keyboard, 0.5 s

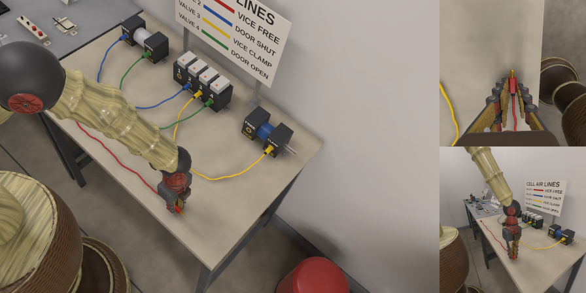R -28 1088 440, 0 100 0, -64 0 -77, 15. Base. Camera 1115, 9 85 52, 99 -10 0

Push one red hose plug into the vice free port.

> d18 r55 w23 q16 x15
